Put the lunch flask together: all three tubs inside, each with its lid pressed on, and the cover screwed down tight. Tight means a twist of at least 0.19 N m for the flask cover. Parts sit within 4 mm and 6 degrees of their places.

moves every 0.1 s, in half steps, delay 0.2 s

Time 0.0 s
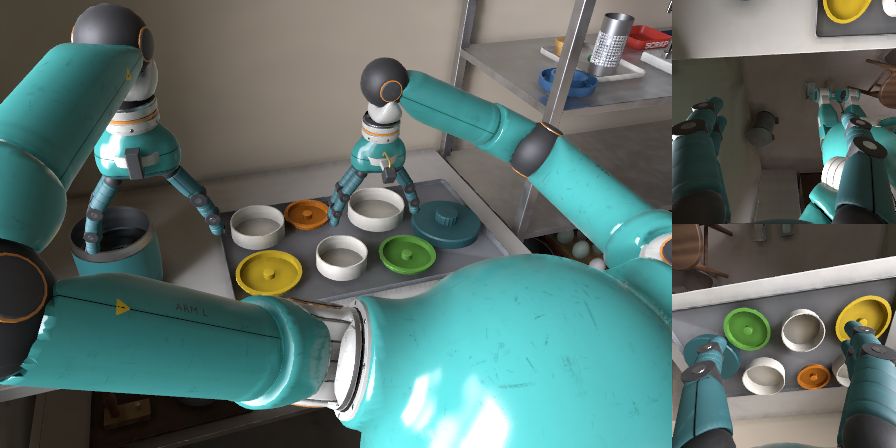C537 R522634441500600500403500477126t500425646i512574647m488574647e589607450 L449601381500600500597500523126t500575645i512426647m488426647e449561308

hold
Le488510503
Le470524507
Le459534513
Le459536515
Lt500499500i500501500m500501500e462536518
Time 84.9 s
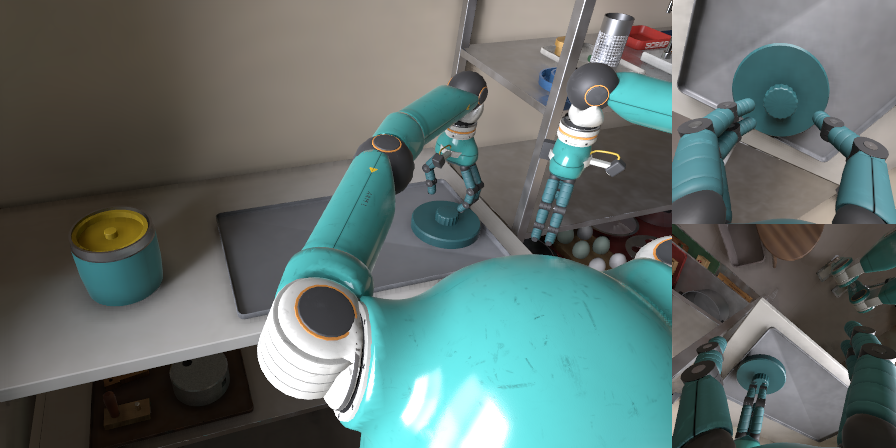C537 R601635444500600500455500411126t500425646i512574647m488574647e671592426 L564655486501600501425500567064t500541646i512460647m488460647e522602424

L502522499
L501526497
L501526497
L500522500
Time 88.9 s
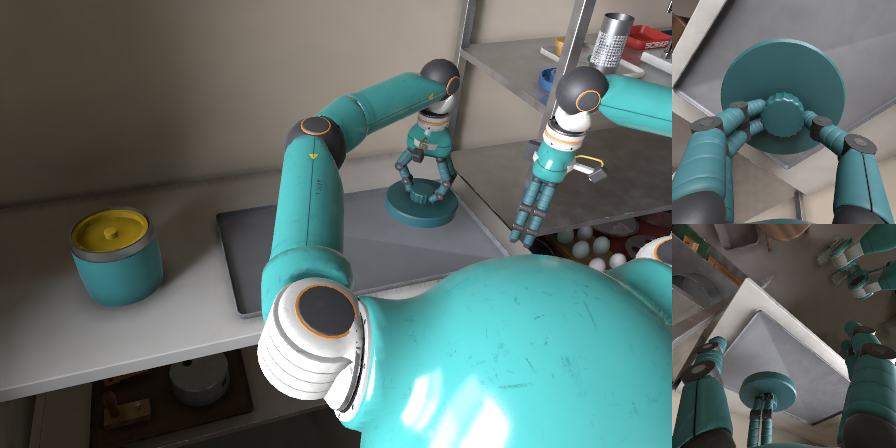C537 R587635442491599505454500411126t500425646i512574647m488574647e664594433 L544646477500600501410500543037t500527645i512473646m488473646e488595425

R406500480510500522500 L418468472499476498500
R403502482510500522500 L416468473500476500500
R404500484511500523500 L414470472498476501500
R406500483511498523500 L416470473498478501500
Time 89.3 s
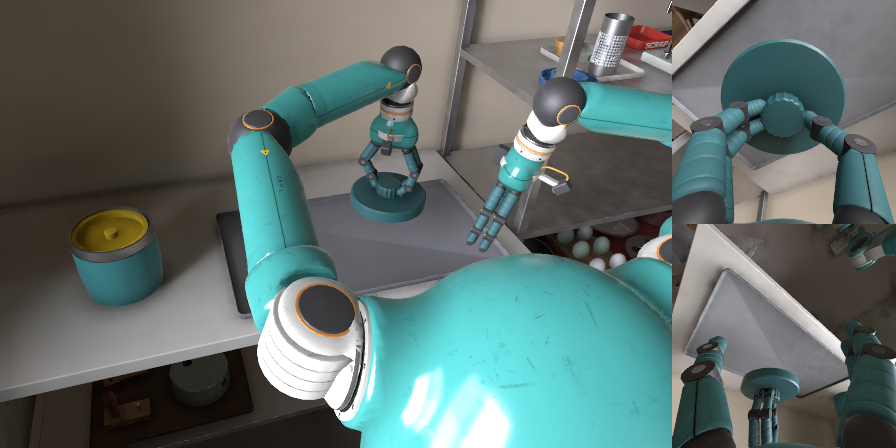C537 R567635438475596512455500411126t500425646i512574647m488574647e652595442 L526638471500600501404500526037t500527645i512473646m488473646e470591419

R406502483511498523500 L418474472500478500500
R404504484511500523500 L416478471500476500500
R404506484510500522500 L414482472498476501500
R405508486510498522500e423516519 L414482472498476501500
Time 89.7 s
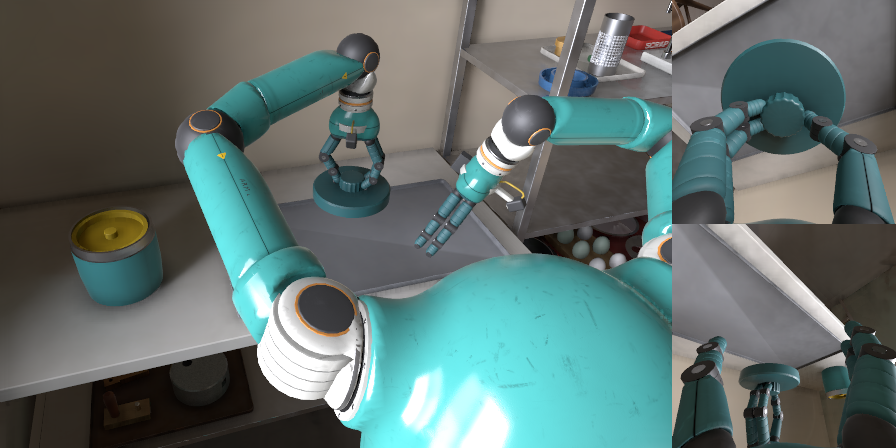C537 R545635435459589520456500410126t500425646i512574647m488574647e635598450 L507632465500600501400500509037t500527645i512473646m488473646e455588410

R405510487511498523500e427518515 L412484473500476500500
R406510489511500523500 L411486471500478500500
R406510489511500523500 L411490471500478500500
R406512489511500523500 L412494473500476500500
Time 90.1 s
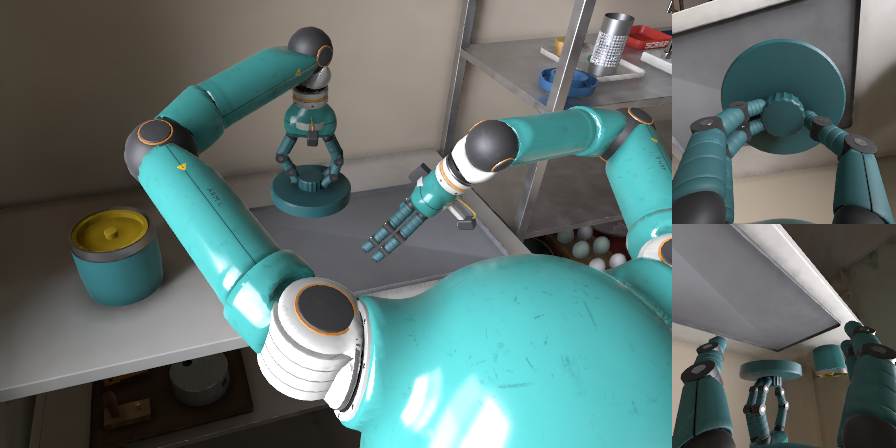C537 R523637432445579526456500410126t500425646i512574647m488574647e618603453 L488629459500600501400500490037t500527645i512473646m488473646e442587399

R405518492511500523500 L412496473498476501500
R404520493510498522500 L411498471498476501500e465494446
R404520495510498522500 L411500471500476500500
R403520495511500523500 L412498473500478500500
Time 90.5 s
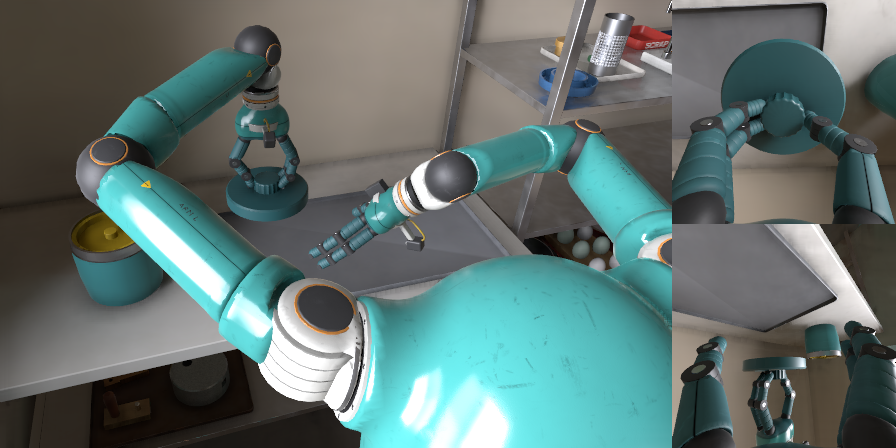C537 R502640430432566532457499410126t500425646i512574647m488574647e601610453 L468628453500600500404500473037t500527645i512473646m488473646e433587387

R403522497511500523500 L412500473498478501500
R406522498513500523500 L414498472501476502500
R415522498512500521500 L422498475501478502500
R426518498509500518500 L432498479500482500500
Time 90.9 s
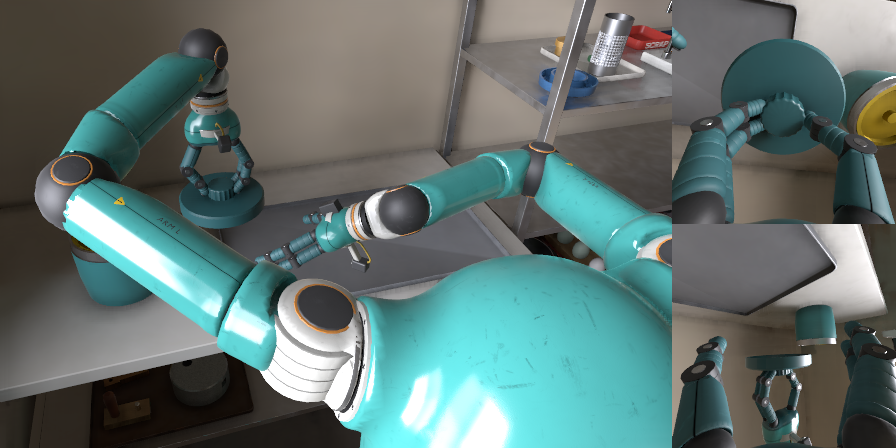C537 R480644428422552536457499409126t500425646i512574647m488574647e586620448 L448628447500600500410500456037t500527645i512473646m488473646e427588376

R438516501507500514500e462526476 L443498483500486500500
R449514500506500513500e468520480 L453498485500488500500
R461510501505500511500 L464500489500490500500
R474508501503500507500 L474500492499494503500
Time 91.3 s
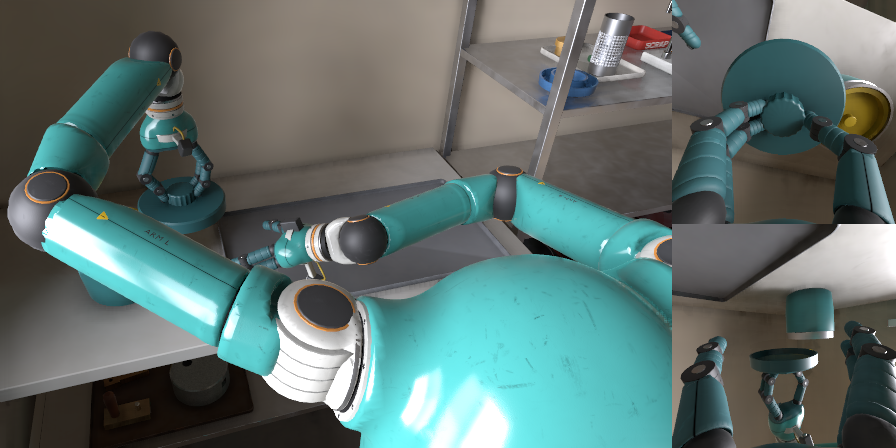C537 R464647428417539539458500409126t500425646i512574647m488574647e576627443 L434627442500600500417500445037t500527645i512473646m488473646e425588370

R487502502 L488498497
L497500499500498500500
hold
hold
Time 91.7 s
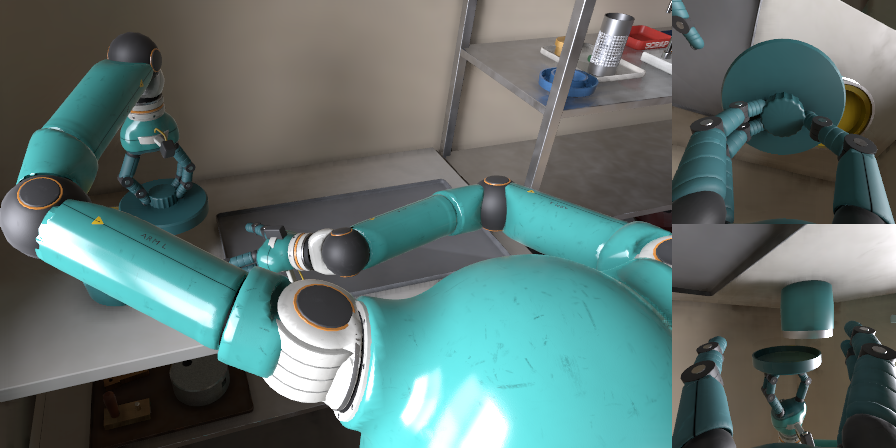C537 R459648427415535540458500409126t500425646i512574647m488574647e574629441 L429627441499600500419499441037t500527645i512473646m488473646e425588369

hold
B500504500
R500500500 B500511500
B500519500
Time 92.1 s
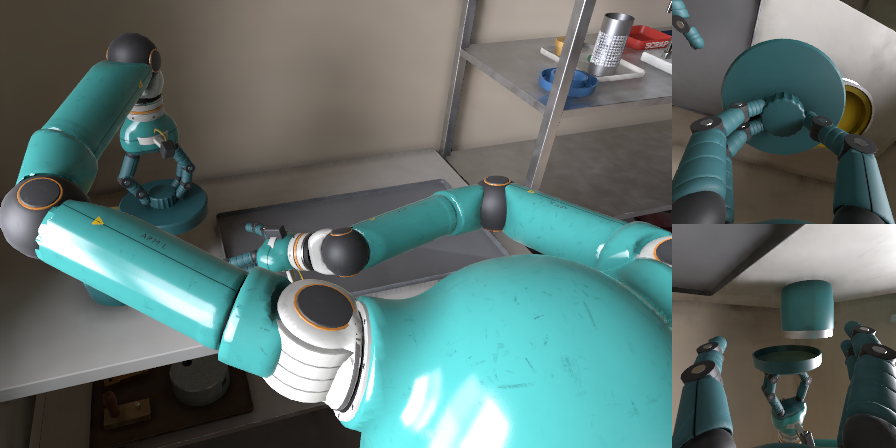C537 R459648428415534540458500409126t500425646i512574647m488574647e573629441 L429627441499600500419499441037t500527645i512473646m488473646e424588369

B500526500
L497500499 B500530500
B500531500
B500530500
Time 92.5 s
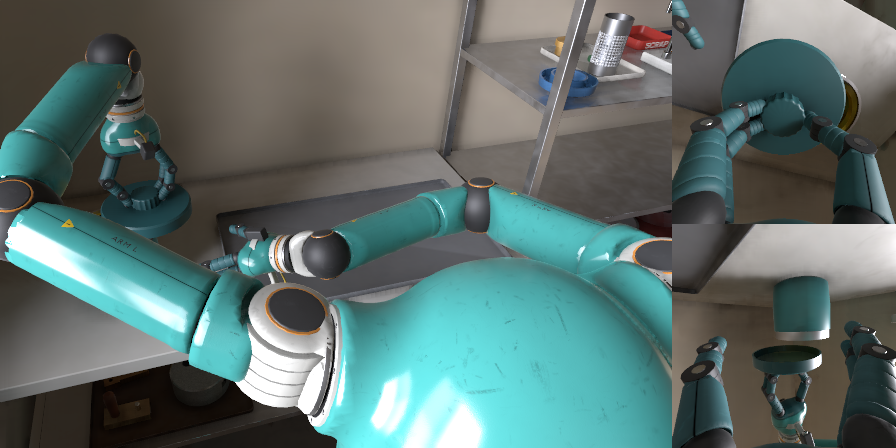C537 R448648425415535540458500409126t500425646i512574647m488574647e563629439 L419628438499600500419499441037t500527645i512473646m488473646e414588366

B500527500
B500522500
B500516500
B500508500
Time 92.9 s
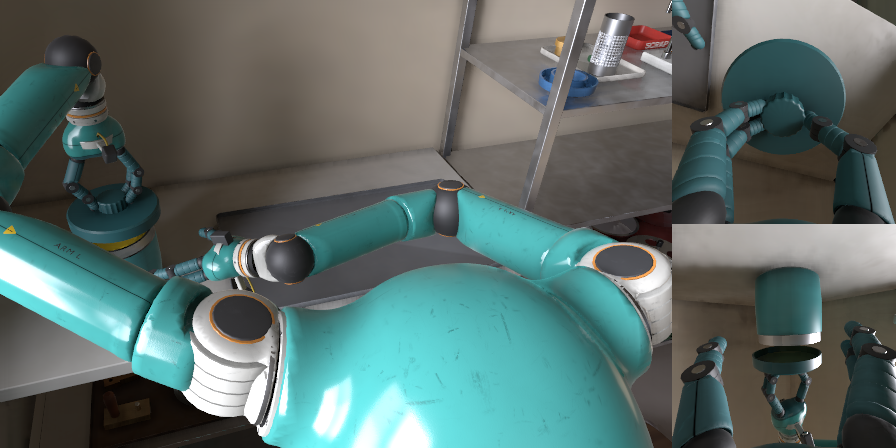C537 R436648422415535540458500409126t500425646i512574647m488574647e551629436 L407628436500600500419500441037t500527645i512473646m488473646e402588364

hold
hold
B500500500
Rt500494497i500506497m500506497
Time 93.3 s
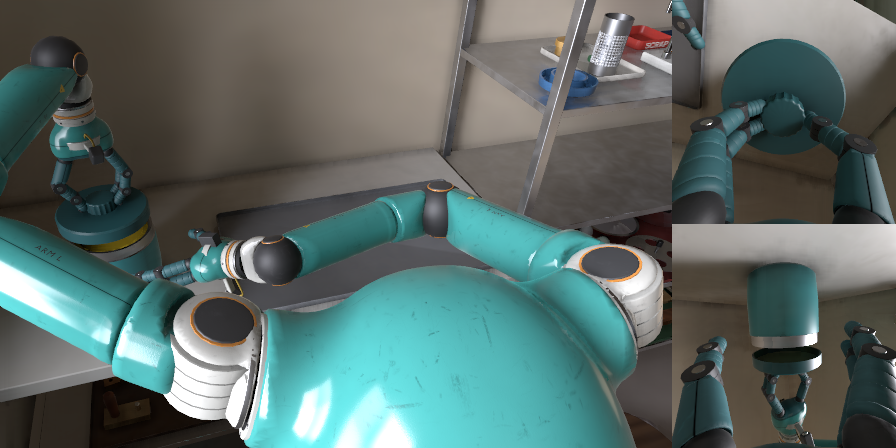C537 R435648422415535540458500409126t500425646i512574647m488574647e550629435 L405627435499600500419500441037t500527645i512473646m488473646e400588363

Rt500485491i500516492m500516492
Rt500478484i500524486m500524486
Rt500479483i500523485m500523485
Ri500515488m500515488
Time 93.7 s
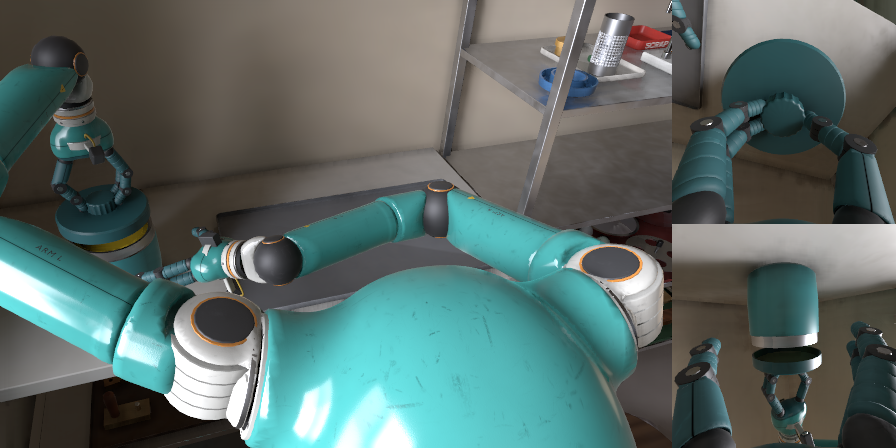C537 R434648422415535540458500409126t500412638i512587640m488587640e549629435 L405628435499600500419500441037t500527645i512473646m488473646e400588363

Rt500493493
Ri500503497m500503497
hold
hold
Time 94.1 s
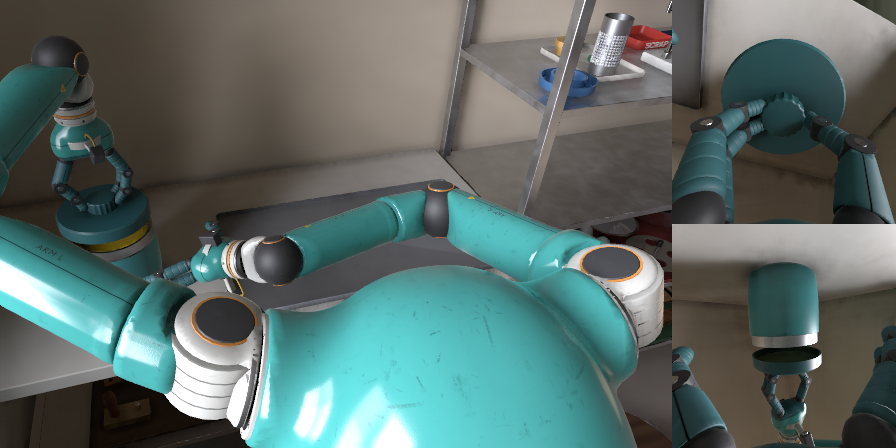C537 R434648422415535540458500409126t500399626i512602628m488602628e549629435 L405627435499600500419500441037t500527645i512473646m488473646e400588363

L500504500501500497500
L503508501
L503508501
L504510500
L503512501
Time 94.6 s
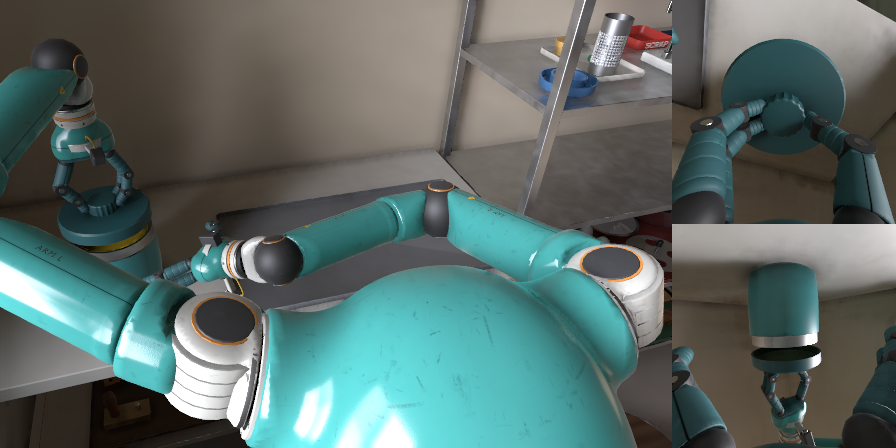C537 R434648422415535540458500409126t500399626i512603628m488603628e549629435 L405629435501600501419501441037t500527645i512473646m488473646e400589363

L500510500
L500510500
L500510500
L500508500
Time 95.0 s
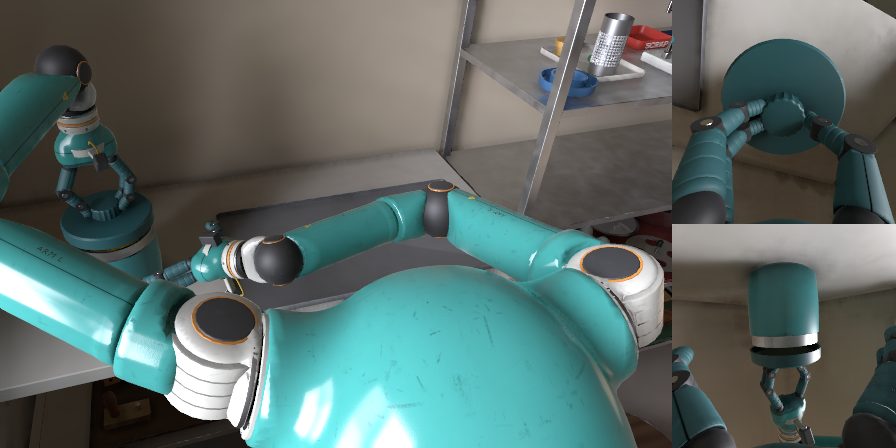C537 R434648422415535540458500409126t500399626i512603628m488603628e549629435 L406631435501600500419501441037t500527645i512473646m488473646e400589362

L500508500
L500508500
L500508500
L500506500
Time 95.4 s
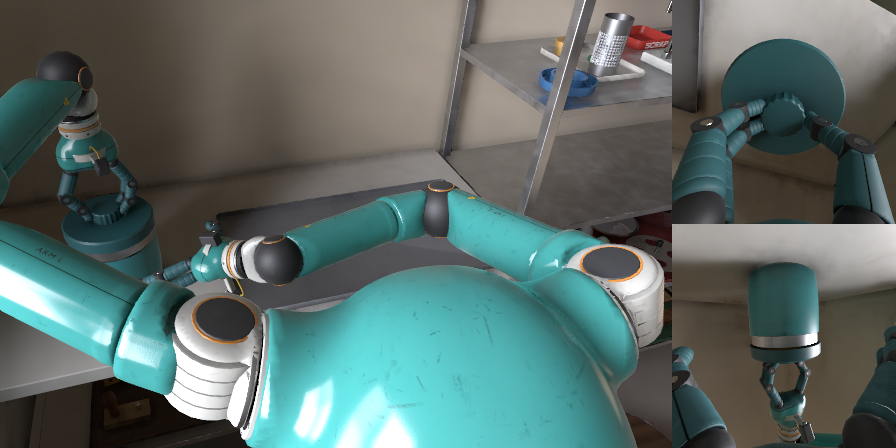C537 R434648422415535540458500409126t500399626i512603628m488603628e549629435 L406633435501600500419501441037t500527645i512473646m488473646e399590362

L500506500
L500506500
L500506500
L500504500
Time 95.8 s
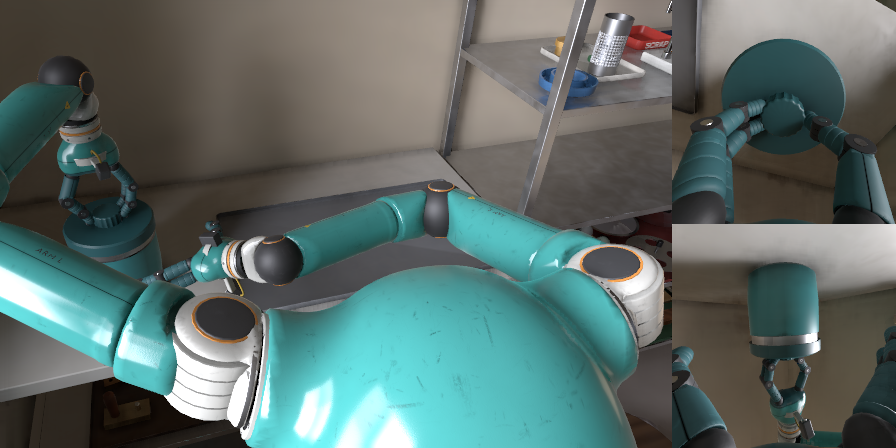C537 R434648422415535540458500409126t500399626i512603628m488603628e549629435 L406635435501600500419501441037t500527645i512473646m488473646e399590362

L500504500
L500506500
L500500500
hold
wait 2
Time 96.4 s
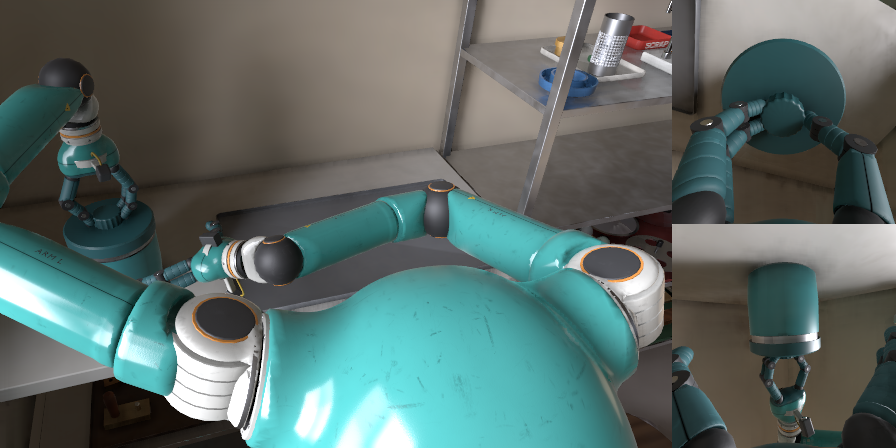C537 R434648422415535540458500409126t500399626i512603628m488603628e549629435 L406635435501600500419501441037t500527645i512473646m488473646e399590362

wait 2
R495502503t500501502i500498502m500498502
R489504505t500504505i500494504m500494504
R484508508
R478510510t500505504
R472514511t500505503i500495502m500495502
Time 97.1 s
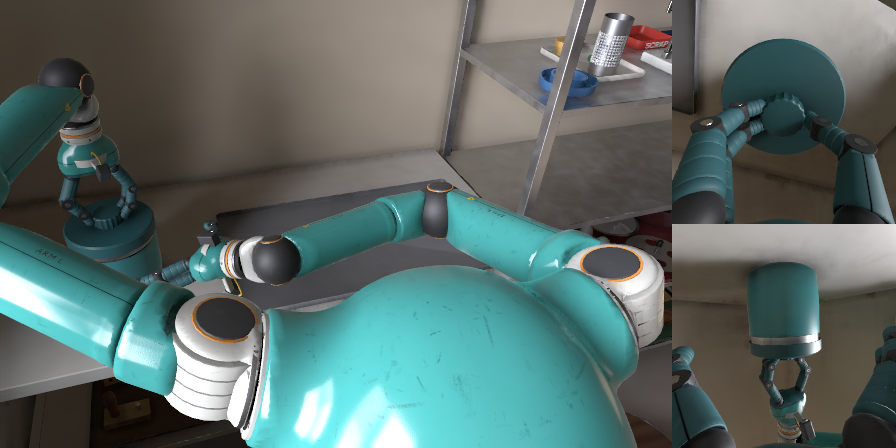C537 R433649423415535540458500409126t500401629i512599631m488599631e548629435 L406635435501600500419501441037t500527645i512473646m488473646e399590362

R467516514t500503502i500501499m500501499
R462518518t500509506i500496503m500496503
R458518520t500501501i500498501m500498501
R457518521t500507504i500491505m500491505
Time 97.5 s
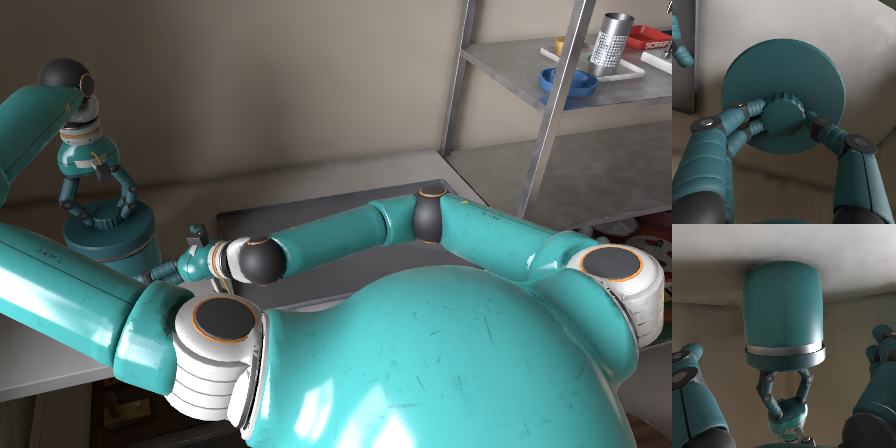C537 R426652426415535540458500409126t500406633i512595633m488595633e544630431 L406635435501600500419501441037t500527645i512473646m488473646e399590362

R458518520t500497498i500498500m500498500
R462518518
R466516516
R471514514
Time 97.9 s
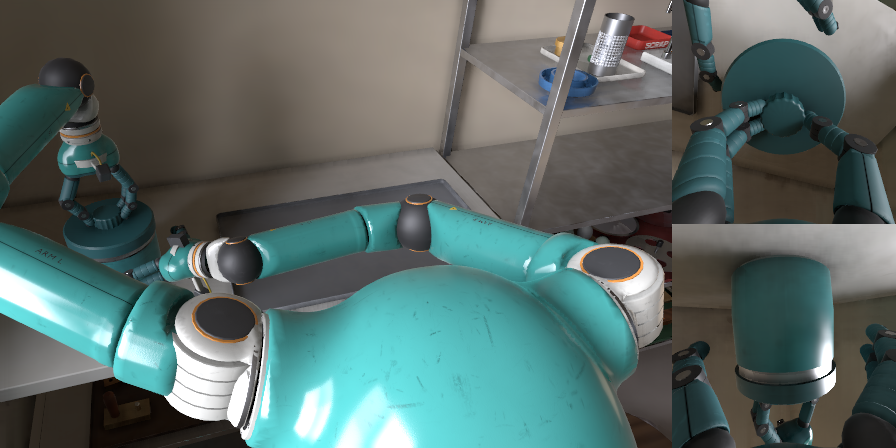C537 R417656430415535540458500409126t500410635i512590636m488590636e538631426 L406635435501600500419501441037t500527645i512473646m488473646e399590362

R477512511
R482508509
R486504504
R492502502
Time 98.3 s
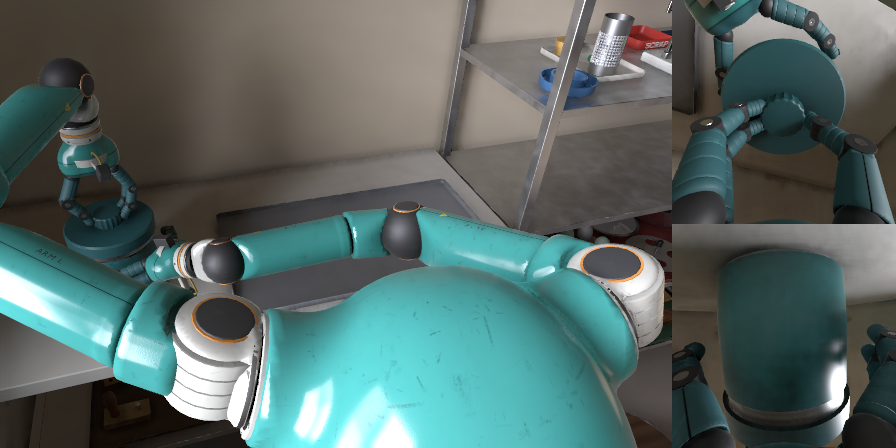C537 R411659433415535540458500409126t500407633i512591635m488591635e533631422 L406635435501600500419501441037t500527645i512473646m488473646e399590362

hold
R500500500
hold
Rt500503503i500497503m500497503
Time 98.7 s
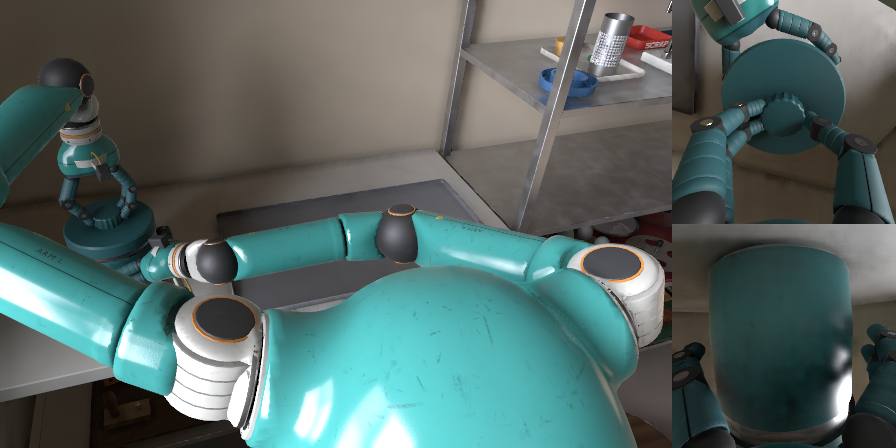C537 R409659433415535540458500409126t500407633i512591635m488591635e532631421 L406635435501600500419501441037t500527645i512473646m488473646e399590362

Rt500504503
Rt500505503i500496503m500496503
Rt500505504i500496503m500496503
Ri500496503m500496503
Rt500503503i500496503m500496503
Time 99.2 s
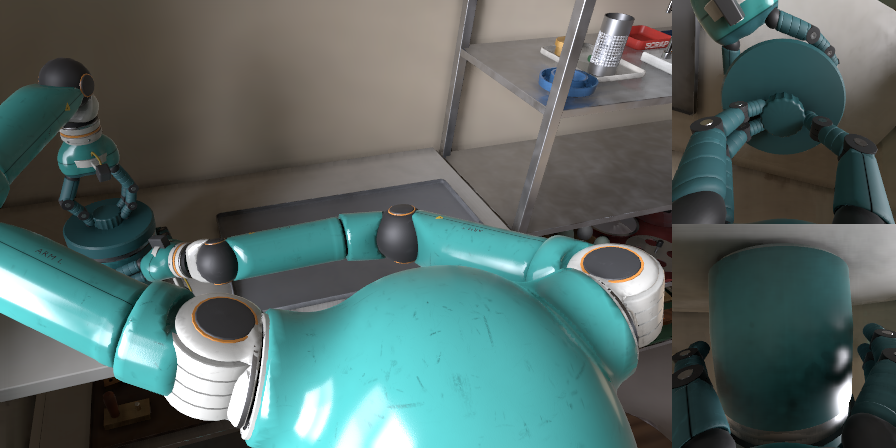C537 R409660433415535540458500409126t500412637i512587638m488587638e532631421 L406635435501600500419501441037t500527645i512473646m488473646e399590362

Rt500506504i500496503m500496503
Rt500507504i500495503m500495503
Ri500495503m500495503
Rt500500499i500495503m500495503
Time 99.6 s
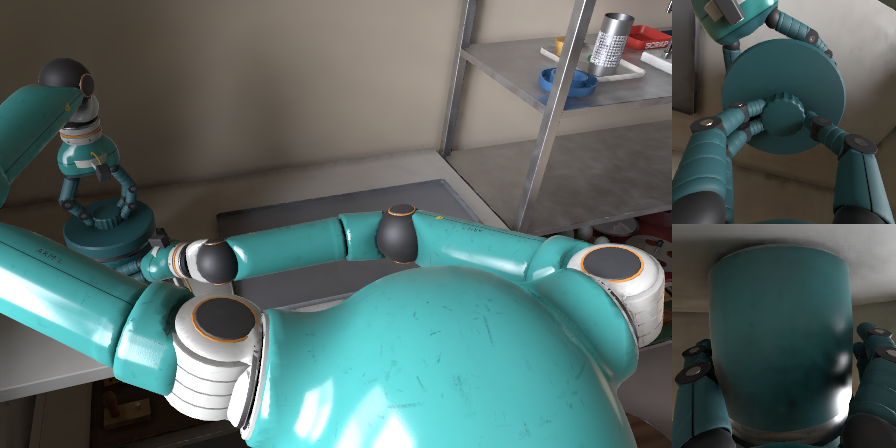C537 R409660434415535540458500409126t500417641i512582642m488582642e533631421 L406635435501600500419501441037t500527645i512473646m488473646e399590362

Rt500498499i500496503m500496503
Ri500496503m500496503
Ri500495502m500495502
Ri500493502m500498501
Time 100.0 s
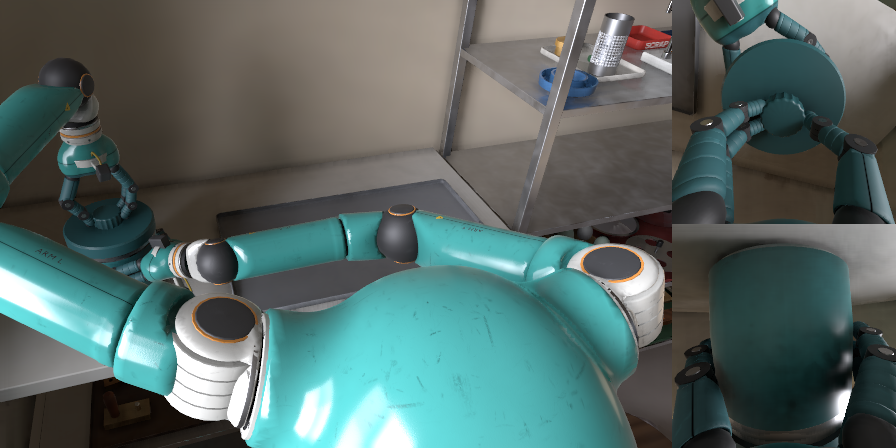C537 R409660433415535540458500409126t500417641i512578645m488578645e532631421 L406635435501600500419501441037t500527645i512473646m488473646e399590362

Ri500493501
Rt500506503i500498501m500496501
Rt500514506i500494503m500490504
Rt500520508i500487505m500485505
Rt500519507i500484505m500483505
Rt500519507i500482506m500481506
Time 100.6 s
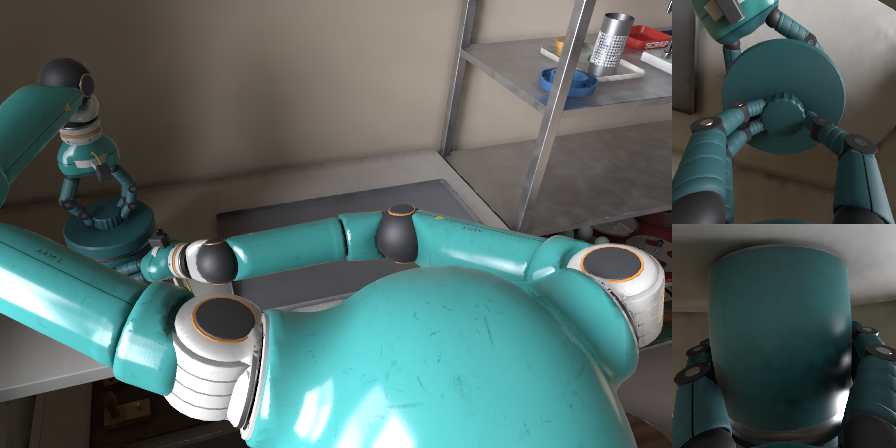C537 R409659433415535540458500409126t500420643i512575646m488576645e533631421 L406635435501600500419501441037t500527645i512473646m488473646e399590362

hold
Ri500482505
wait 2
L500502500500508500500
L500502500500516500500
L500504500500526500500
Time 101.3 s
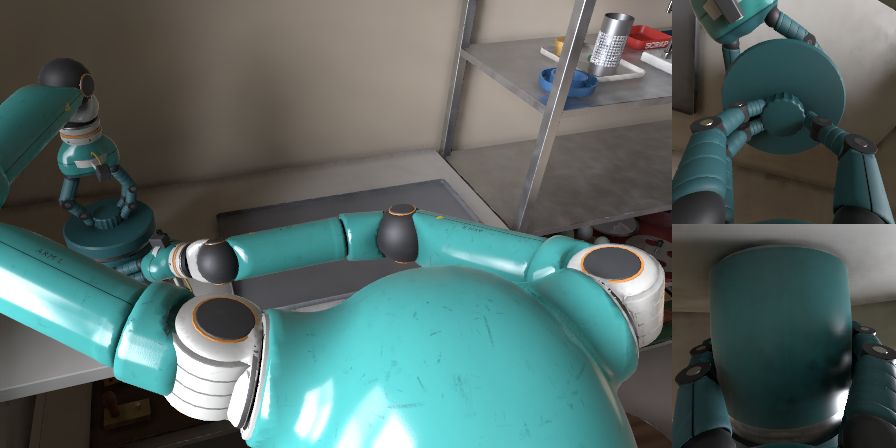C537 R409659433415535540458500409126t500420643i512574647m488576646e533631421 L406635435501600500418501443037t500527645i512473646m488473646e399590362

L500504500500536500500
L500504500500540500500
L498504501500538500500
L498504501500538500500
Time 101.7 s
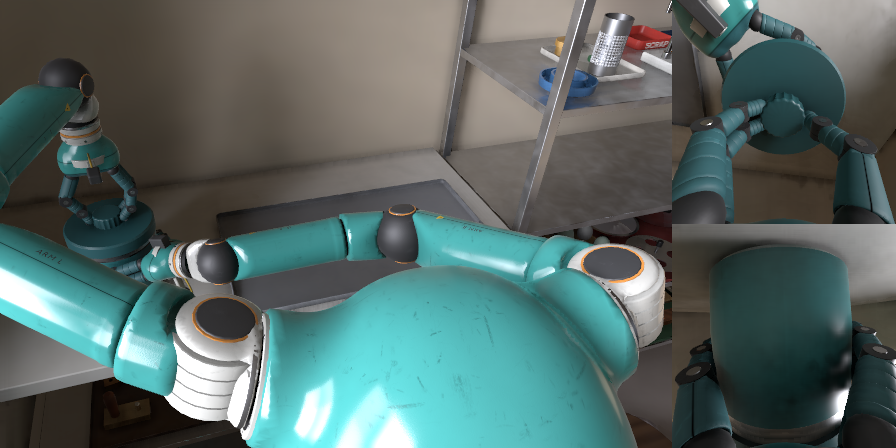C537 R409659433415535540458500409126t500420643i512574646m488576646e533631421 L406636435501600501407501464037t500527645i512473646m488473646e399591362

Rt500518506m500481506 L500504500500538500500
L500504500500538500500
L498504501498540501500
L499504503498540501500
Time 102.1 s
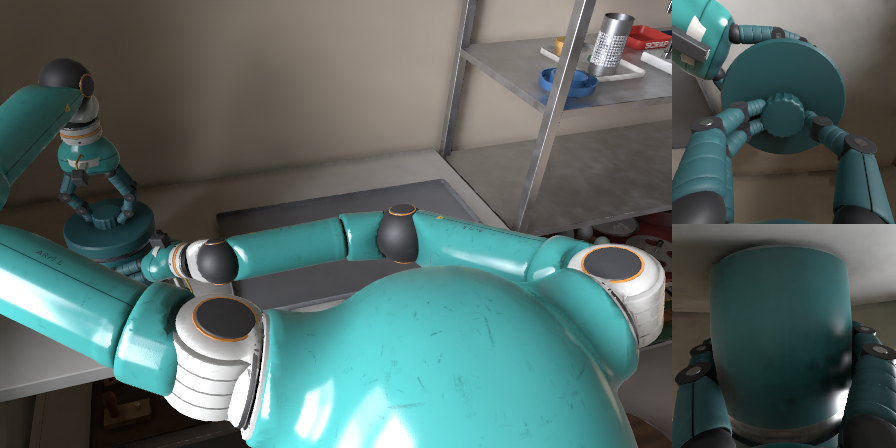C537 R409659433415535540458500409126t500420643i512574647m488575646e533631421 L406636436501600501400501492037t500527645i512473646m488473646e399591362

L498504501500538500500
L498504501500538500500
L498504501500540500500
L498504501500540500500
